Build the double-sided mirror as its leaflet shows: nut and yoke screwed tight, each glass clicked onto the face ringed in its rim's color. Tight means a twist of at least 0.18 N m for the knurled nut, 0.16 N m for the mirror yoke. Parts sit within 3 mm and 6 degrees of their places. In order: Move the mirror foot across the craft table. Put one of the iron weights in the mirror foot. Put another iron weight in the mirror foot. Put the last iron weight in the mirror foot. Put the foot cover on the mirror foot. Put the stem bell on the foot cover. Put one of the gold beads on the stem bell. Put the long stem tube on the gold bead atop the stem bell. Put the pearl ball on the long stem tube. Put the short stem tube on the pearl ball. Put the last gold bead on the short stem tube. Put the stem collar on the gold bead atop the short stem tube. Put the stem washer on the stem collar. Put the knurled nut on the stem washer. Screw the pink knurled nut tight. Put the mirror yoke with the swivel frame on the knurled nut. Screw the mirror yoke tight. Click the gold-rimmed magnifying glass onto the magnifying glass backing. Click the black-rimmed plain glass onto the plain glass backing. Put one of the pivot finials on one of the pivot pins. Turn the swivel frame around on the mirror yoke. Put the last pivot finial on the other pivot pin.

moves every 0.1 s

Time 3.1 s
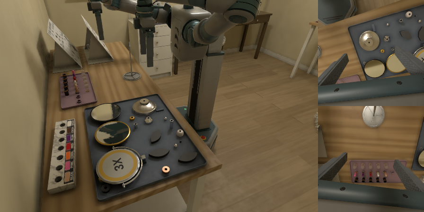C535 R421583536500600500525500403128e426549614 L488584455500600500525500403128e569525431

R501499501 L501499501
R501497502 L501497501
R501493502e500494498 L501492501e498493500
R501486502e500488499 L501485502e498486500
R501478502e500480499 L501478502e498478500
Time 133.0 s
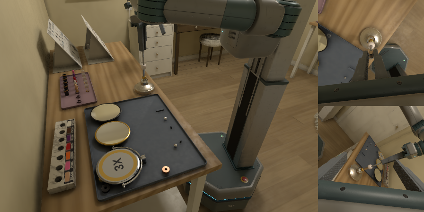C535 R499576563520533408443428461128e564541656 L480593507500600500544500590014e498526423

L501505499
L501504499
hold
hold
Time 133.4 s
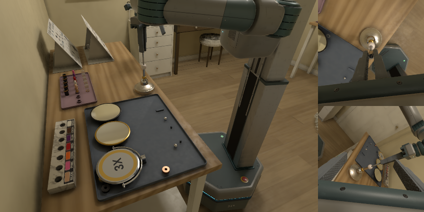C535 R499576563520533408443428461128e564541656 L480594507500600500544500590014e498527423

hold
L502510499
L502521499
L502531499
L501532499
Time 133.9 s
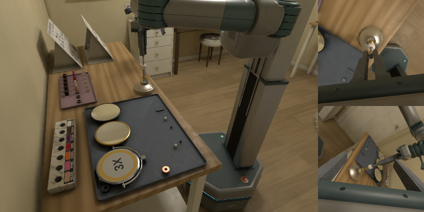C535 R499576563520533408443428461128e564541656 L480600507500600500544500590014e498530423

L502528499
L501522499
L501515500
L501511500
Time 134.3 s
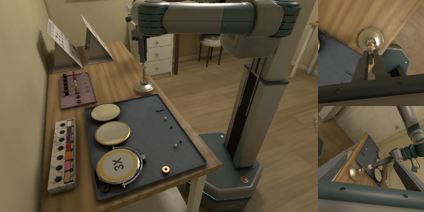C535 R499576563520533408443428461128e564541656 L480609507500600500544500590014e498535424

hold
hold
L501500499
hold
hold
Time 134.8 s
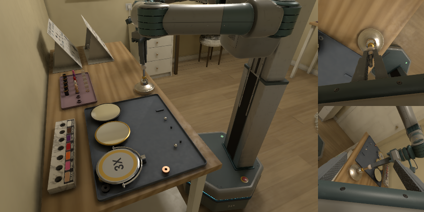C535 R499576563520533408443428461128e564541656 L480610507500600500544500590014e498536424

L501499499500500500516
hold
hold
hold
L508497496
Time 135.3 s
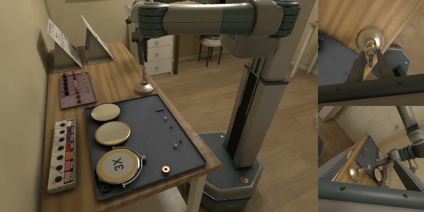C535 R499576563520533408443428461128e564541656 L480610507500600500544500590030e498536424

L521493489
L529492479
L531494467
L520499455500499500503
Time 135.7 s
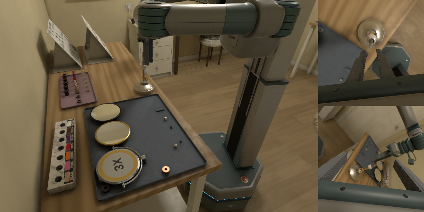C535 R499576563520533408443428461128e564541656 L489608500499600500544500590030e498535417

L503505445500497500500
L489509439500495499494
L482511436500493499500
L480511436500492499500
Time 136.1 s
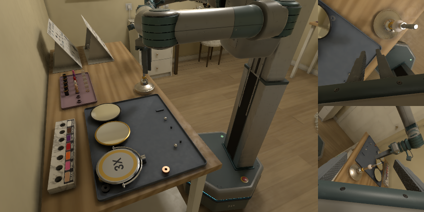C535 R499576563520533408443428461128e564541656 L485612479500600500538500592028e503537399

L479511436500490500500e520504450
L479511436500489500497
L479511436499489500500
L479511435499488500500
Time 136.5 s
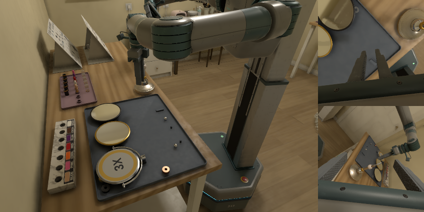C535 R499576563520533408443428461128e564541656 L478616458500600500526500596025e510538381

L479511435499488501500
L479511435500487501496
L479512435500487501500
L479512435500486500500
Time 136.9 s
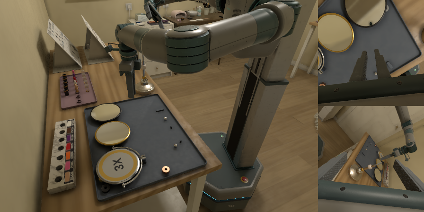C535 R499576563520533408443428461128e564541656 L471620436500600500511500599021e519541368

L479512436500486500500e520502475
Re497500499 L478511436500486500496e518503478
L478511436499486501500e516503482
L478511435499486501500
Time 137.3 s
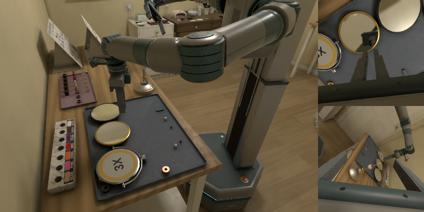C535 R499576563520533408443428461128e564541656 L463624414500600500495500600017e526542360

L479513435499487501500
L479512435500488501500
L479512435500488501500
L480511435500488500500
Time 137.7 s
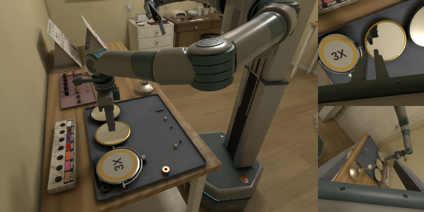C535 R499576563520534408443428461128e564541656 L455629392500600501480499598017e531545355

L480511436499489500500
L480511436499490500500
L479512437499491501500
L480512440499492501500
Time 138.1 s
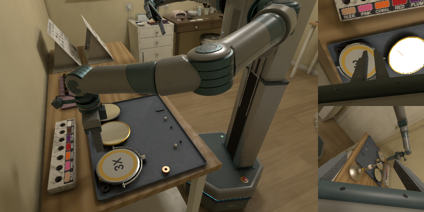C535 R499576563520534408443428461128e564541656 L448633370501600501468500595017e531548355

L483514447499493501500
L488517461
L493521477
L497519489
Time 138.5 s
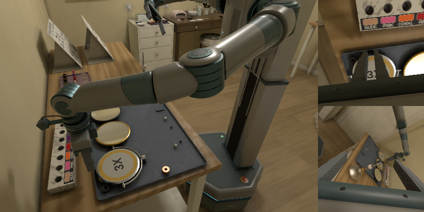C535 R499576563520534408443428461128e564541656 L444639357500600500464500593017e528552359

L500513497
hold
hold
hold
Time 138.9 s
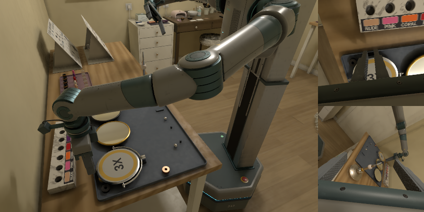C535 R499576563520534408443428461128e564541656 L444641357500600500464500593017e527553360

L501506500
L501512501
L503515502
L505512502
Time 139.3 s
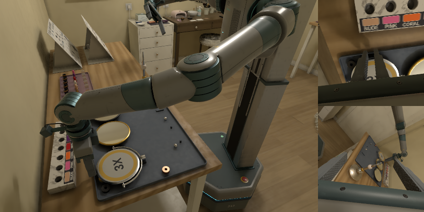C535 R499576563520534408443428461128e564541656 L444645358500600500464500593017e527555361

L509506503
L511502504
L513500505
L513500505
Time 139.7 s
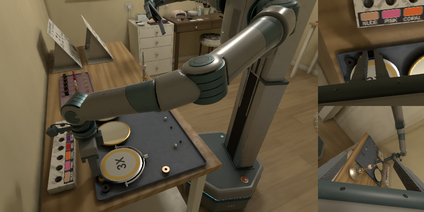C535 R499576563520533408443428461128e564541656 L448646359500600499464500593017e530556358

L513500504e507496493
L512500504
hold
L505499501
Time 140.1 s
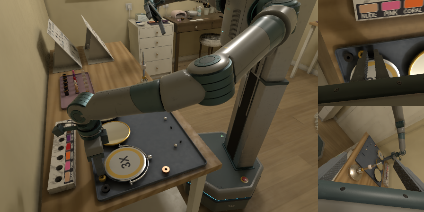C535 R499576563520533408443428461128e564540656 L451647360500600499464500593017e533554355

hold
hold
hold
L500497496500500500505
L500496491500500500515
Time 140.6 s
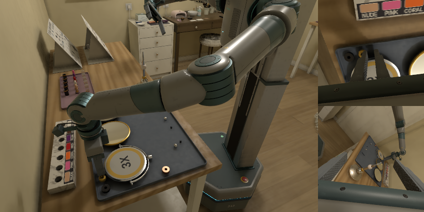C535 R499576563520533408443428461128e564540656 L451646359500600500464500593032e533554355

L502496485
L505497482
L505498486
L504499493
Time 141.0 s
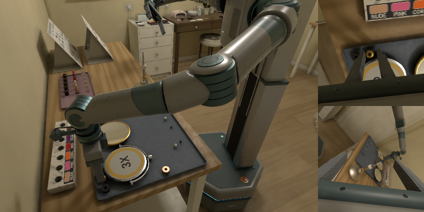C535 R499576563520534408443428461128e564540656 L452646354500600500464500593032e534554354

hold
hold
hold
L501503499501500500500
L501507498
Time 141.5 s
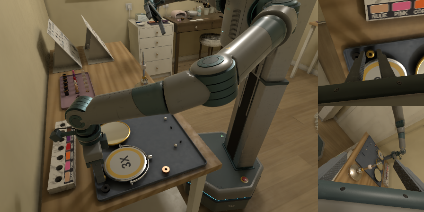C535 R499576563520533408443428461128e564540656 L452646354500600500464500593032e534554354

L501511499
L501512499
L501509500
L501504500
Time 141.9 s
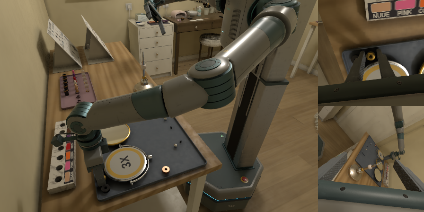C535 R499576563520534408443428461128e564540656 L452650354500600501464499593032e533556355

hold
hold
L501499500500500501468
hold
hold
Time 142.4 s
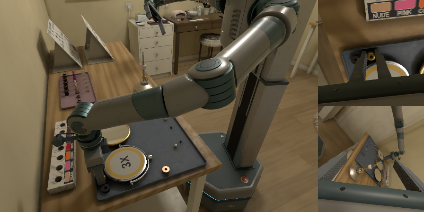C535 R499576563520534408443428461128e564540656 L452650354500600501464499593022e534556355

hold
L501498500
L501490500
L500480500
L500471500
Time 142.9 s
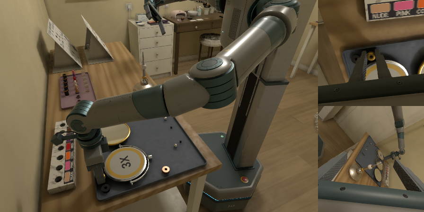C535 R499576563520534408443428461128e564540656 L452648354499600500464499593022e534555354

L501465500
L502456503500501499500
L504449509500502499500
L506450524500505499500
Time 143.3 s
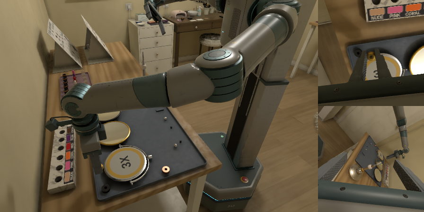C535 R499576563520533408443428461128e564540656 L452634355499600500465499594022e536548351

L510456539500507500500
L512467553500508500500
L513475560501508500500
L513480564501509499500e492487506
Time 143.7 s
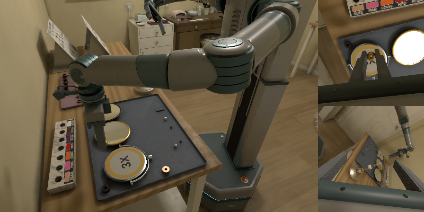C535 R499576563520533408443428461128e564540656 L455621371499600500473500596022e537542349

L514482565501509499500e489489509
L514482565500510499500
L514482565501511499500
L513482564501511499500
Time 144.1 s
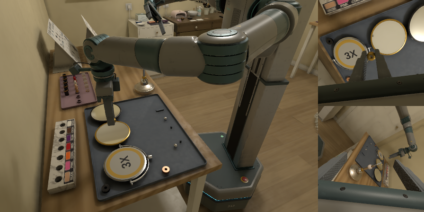C535 R499576563520533408443428461128e564540656 L459615393499600500484500599022e534538352

L512482564501511500500
L513483564500511500500
L513483564500512500500
L513483564500512499500e474490529
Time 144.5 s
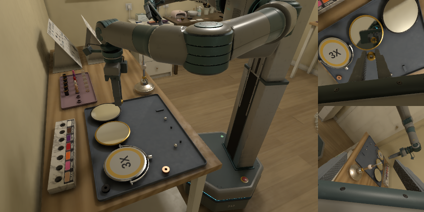C535 R499576563520533408443428461128e564540656 L463610415499600500497500600022e527536359

L512482564501512499500e473489532
L512482564501512499500
L513482563501512500500
L513482563500511500500
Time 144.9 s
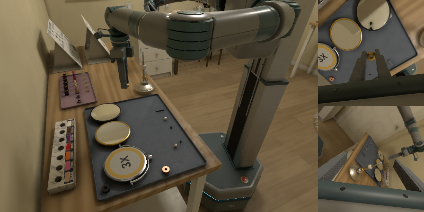C535 R499576563520533408443428461128e564541656 L466604437500600500512500599022e518532369

L514482563500511500500
L514482563500511500500
L513481563501511500500
L513481563501510500500
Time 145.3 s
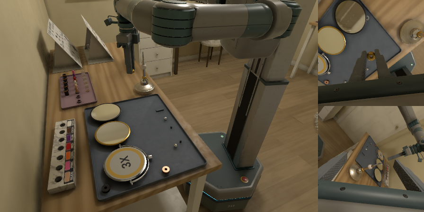C535 R499576563520533408443428461128e564541656 L470598459500600499525501597022e510529383

L513481563501510500500
L514482564500509500500e481486553
L514483564500509500500
L514484564500508500500
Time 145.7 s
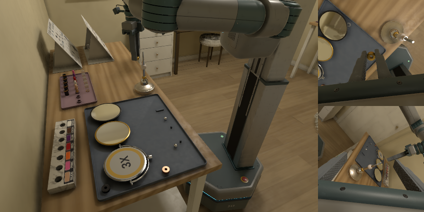C535 R499576563520533408443428461128e564541656 L474592481500600499535500594022e503524401

L514486563501507500500
L513490559501506500500
L512496552
L508506537
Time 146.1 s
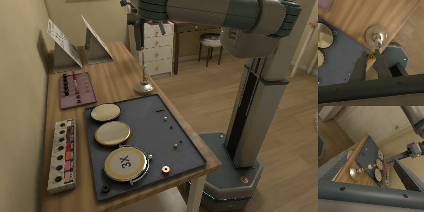C535 R499576563520533408443428461128e564540656 L478588502501600499542500591022e499522419

L506514522501501501500
L503514509
hold
hold
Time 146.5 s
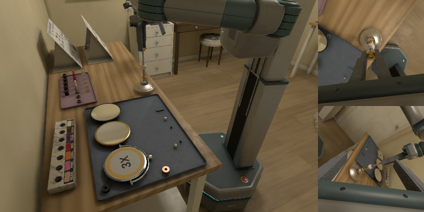C535 R499576563520533408443428461128e564540656 L479593508500600500543500590022e498524424

hold
hold
hold
L501500498
L501502497
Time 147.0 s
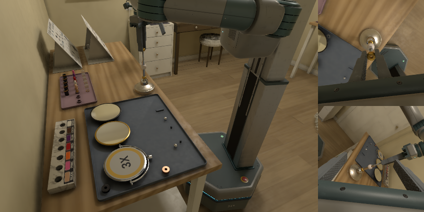C535 R499576563520533408443428461128e564540656 L479593508500600500543500590022e498525424

L502504497
L501504498
L501504499
L501504499
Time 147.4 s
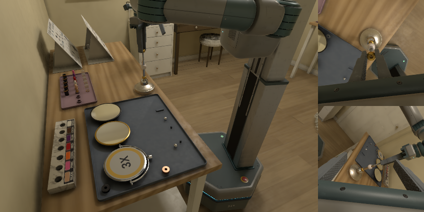C535 R499576563520533408443428461128e564540656 L479594507500600500543500590022e498526424

hold
hold
hold
hold
L501510499
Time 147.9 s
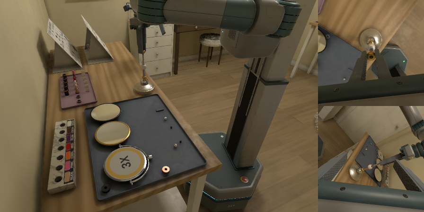C535 R499576563520533408443428461128e564540656 L479595507500600500543500590022e498526424

L501520498
L501525498
L501522498
L501516499
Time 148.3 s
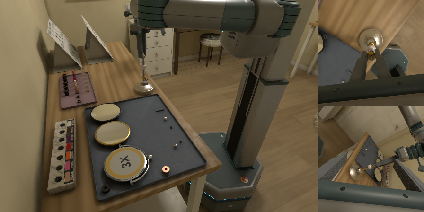C535 R499576563520533408443428461128e564540656 L479602507500600500543500590022e498530424

L502511499
L501506499
hold
hold
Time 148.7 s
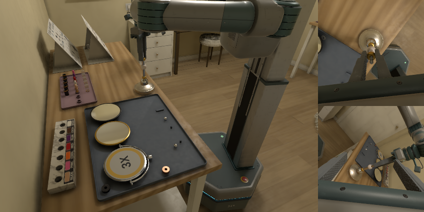C535 R499576563520533408443428461128e564540656 L479606507500600500543500590022e498532424

hold
L501499499500500500517
hold
hold
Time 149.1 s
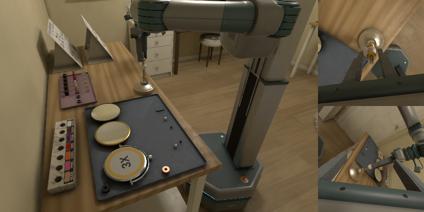C535 R499576563520533408443428461128e564540656 L479606507500600500543500590039e498532424

hold
L504498498
L514495493
L526492486
L532492473
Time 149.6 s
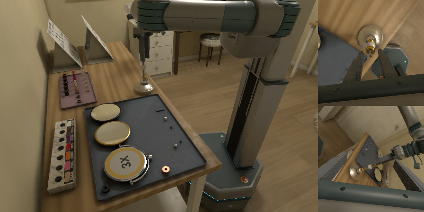C535 R499576563520533408443428461128e564540656 L484604505500600500543500590039e498532421

L530496461
L516502448500497500500
L502507439500494499500
L491510435500490499500
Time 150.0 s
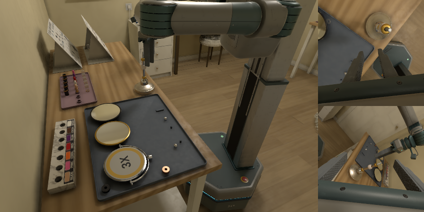C535 R499576563520533408443428461128e564540656 L489605487499600501539500592039e501531406

L487511433499488499500
L487511433499486500500e521505445
L487511433499485500503e523503448
L487512433500483500500
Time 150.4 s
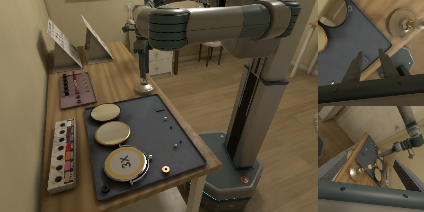C535 R499576563520533408443428461128e564540656 L484609465500600500524500597042e508533386

L487513433500482500496
L486513433500481500500
L486512433500480500500
L486512434499479500500
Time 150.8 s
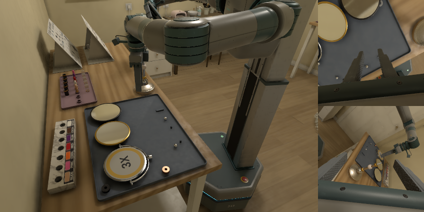C535 R499576563520533408443428461128e564541656 L479614442500600501501499600038e518536369

L486512434499479500500
L487512434499479500500e528505468
L487513434500478500503e528503470
L487513433500478501500
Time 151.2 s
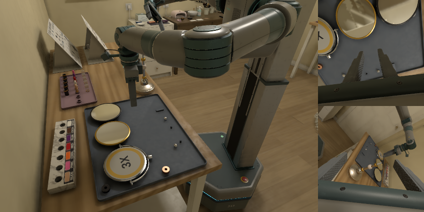C535 R499576563520533408443428461128e564540656 L474618420500600500475500597041e528538357

L487513432500478501500
L486512432499478501495
L486511432499478500500
L486511433499479500500
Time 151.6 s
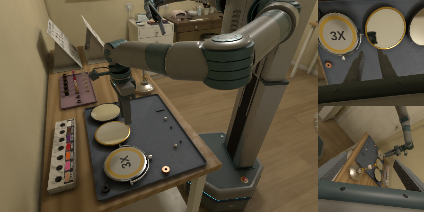C535 R499576563520533408443428461128e564540656 L469623397500600500451500587036e537540349

L486511433500480500500
L486511433500480501500
L486512433499481501500
L487512433499482501500e506503496
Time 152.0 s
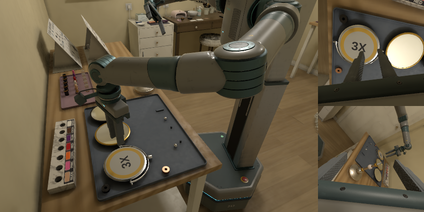C535 R499576563520534408443428461128e564540656 L464627374500600501432500574036e543543345

L487512434499483501500
L487514435499484501500
L488518439499486501500
L490527452499489500500
